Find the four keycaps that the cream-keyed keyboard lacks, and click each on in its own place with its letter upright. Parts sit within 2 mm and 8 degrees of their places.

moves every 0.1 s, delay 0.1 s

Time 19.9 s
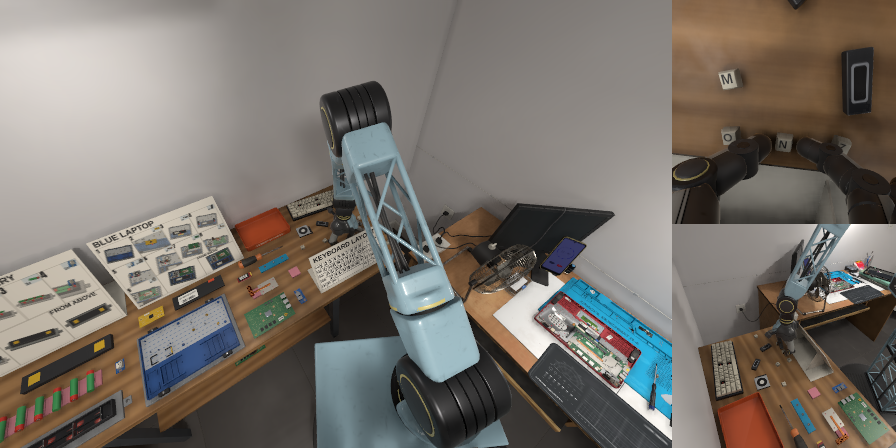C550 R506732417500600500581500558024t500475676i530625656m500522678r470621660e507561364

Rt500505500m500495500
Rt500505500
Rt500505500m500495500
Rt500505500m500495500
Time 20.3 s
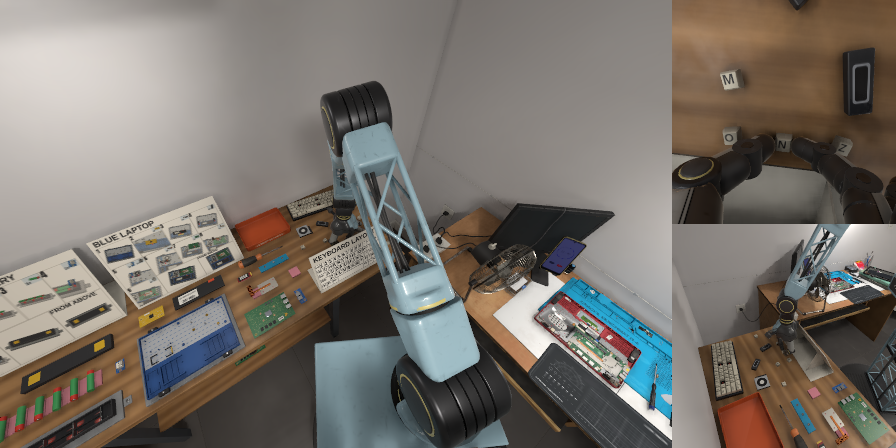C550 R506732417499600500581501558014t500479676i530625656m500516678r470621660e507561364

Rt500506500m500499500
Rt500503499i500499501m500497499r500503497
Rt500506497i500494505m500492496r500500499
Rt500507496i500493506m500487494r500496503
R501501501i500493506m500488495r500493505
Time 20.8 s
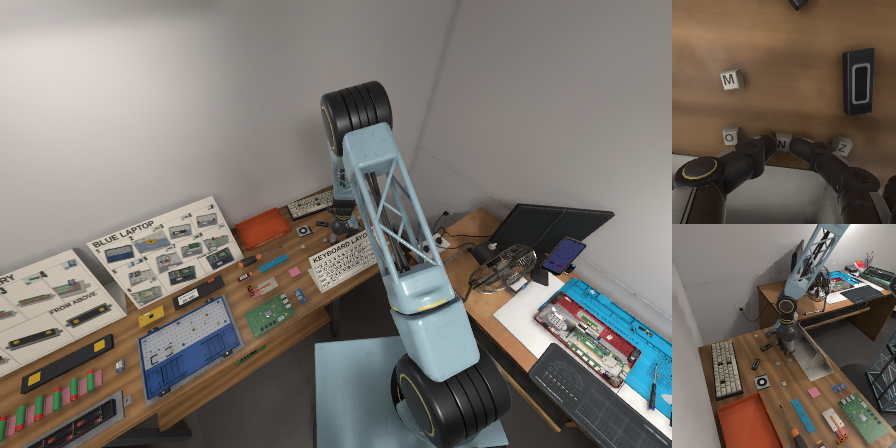C550 R506732417499600500581501558010t500481676i530621660m500514677r470617664e507561364

R500490502t500508497i500492506r500494505
R498477505i500492506r500496503
R492465515501501500500i500492506e498481486
R486462528500502500500i500492505r500499501e495487488
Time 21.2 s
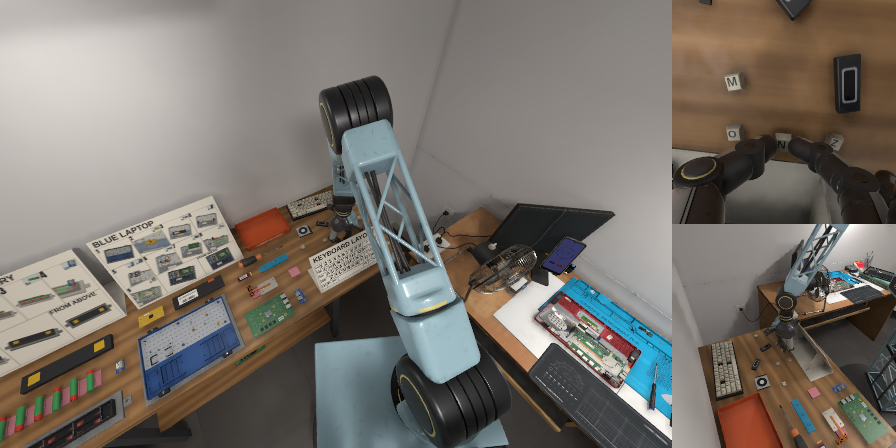C550 R504724419500600500582500558009t500482675i530612667m500514677r470610669e506556360

R479471544500503500500i500492505r500498501e488502497
R473482554500504499500i500492505e484518506
R470493559500504499500i500492505e483531514
R470499561500504500500e485540519
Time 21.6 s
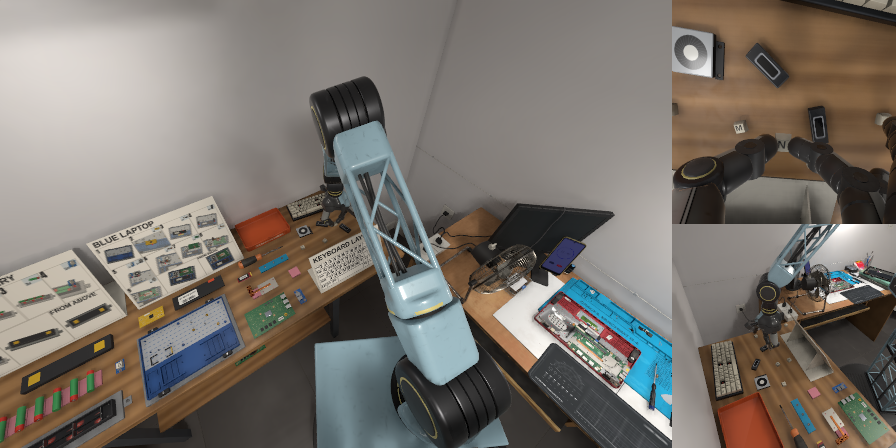C550 R495715440501600500585500553009t500482675i530603673m500514677r470604673e501561362

R470501560500503501500
R471502558501503500500
R474504552501503500500
R477507545501503501500
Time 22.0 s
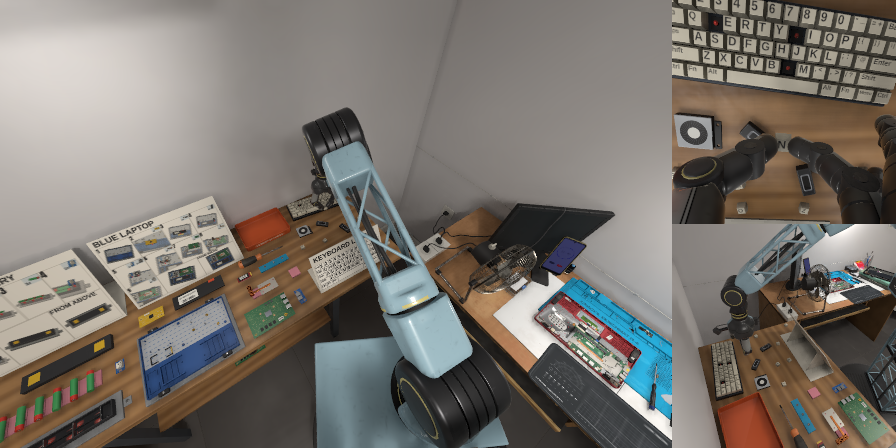C550 R484715461501600499587500550009t500482675i530599675m500514677r470603673e497576368

R484509534
R490511524
R494510513
R497508506501501500500
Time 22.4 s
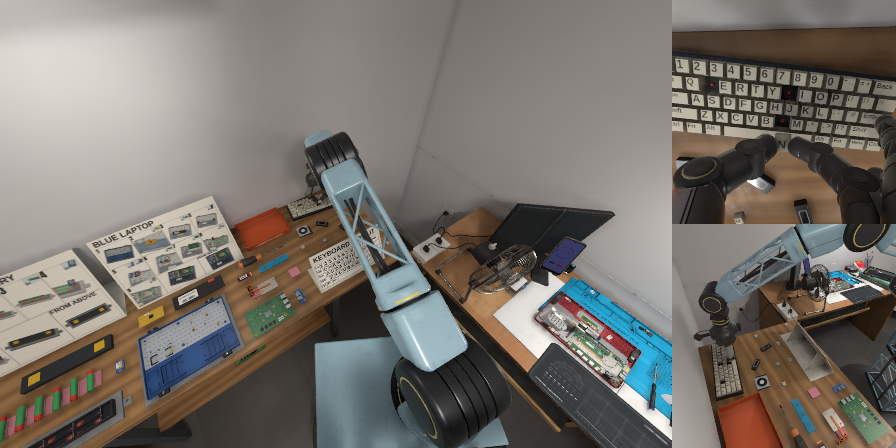C550 R477719474500600499588500548009t500482675i530599675m500514677r470603673e496593375

R499504502
R500502500501500501500
hold
hold
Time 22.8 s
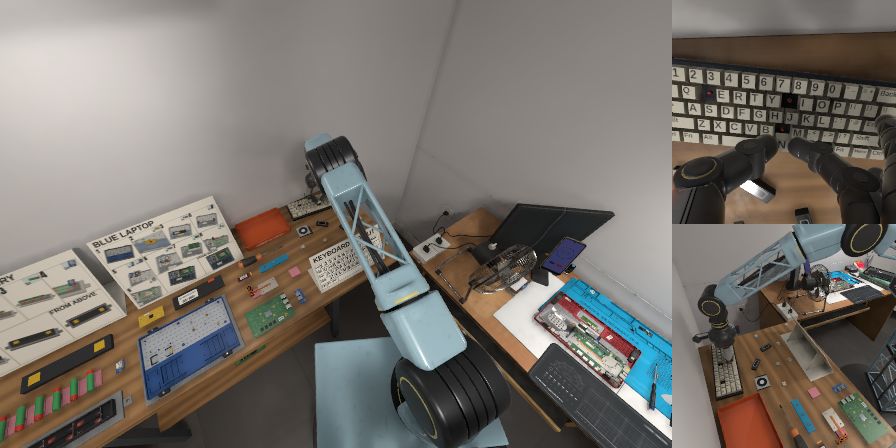C550 R477720475500600500588500547009t500482675i530599675m500514677r470603673e496596375

R500502501
R499504501500501500500
R499506501
R498506501500502500500
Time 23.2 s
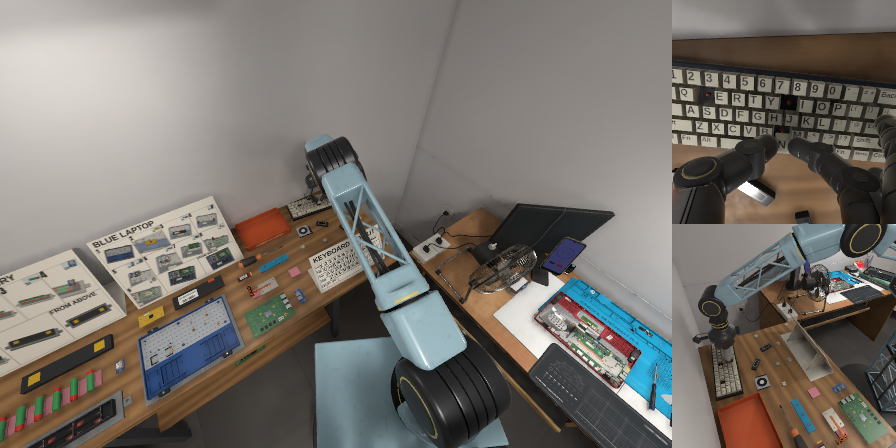C550 R476722475500600500588500547009t500482675i530599675m500514677r470603673e496597376

R499505501
R500504500
hold
R500501500
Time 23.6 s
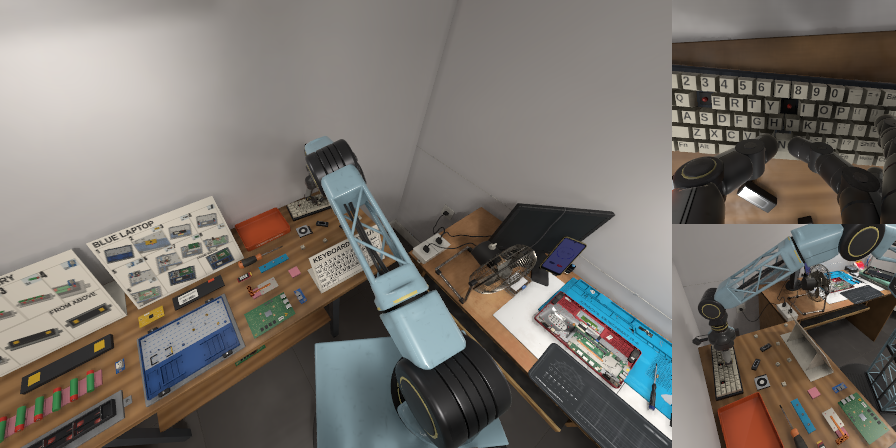C550 R476723475500600500589500545009t500482675i530599675m500514677r470603673e496599376

R500501500
hold
hold
hold
R500500500500501499500t500504499m500494498r500503498
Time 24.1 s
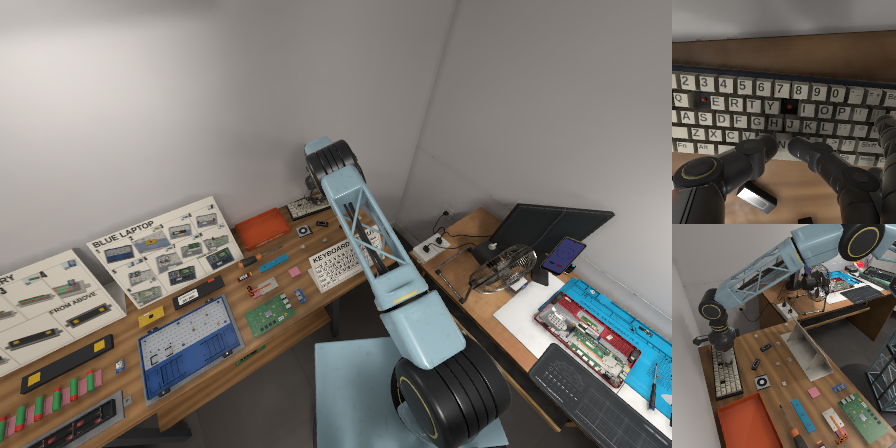C550 R476724475500600500589500546009t500482675i530599675m500514677r470603673e496599376

Rt500501500m500499500r500501500
R500500500500500500500t500499500m500501500
hold
Rt500499500m500501500
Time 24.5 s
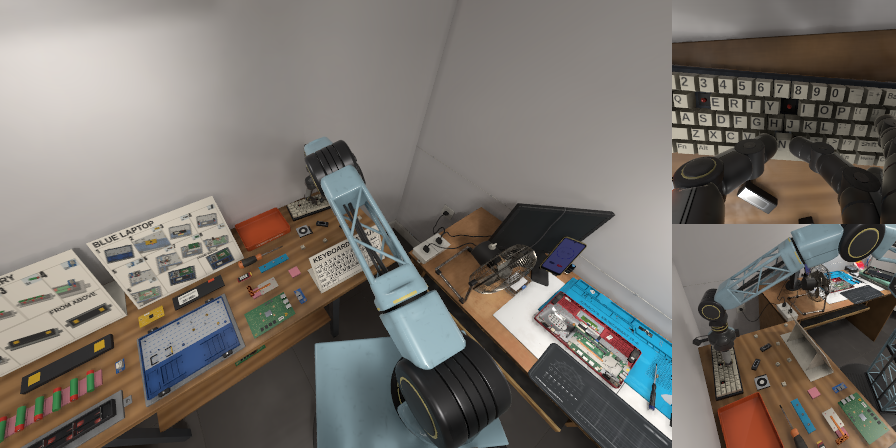C550 R476724475500600500589500545012t500481676i530599675m500516678r470603673e496600376

Rt500498500i500502499m500501500
Rt500495500i500503498m500505500r500501500
hold
Rm500503500r500502499
Rt500499500
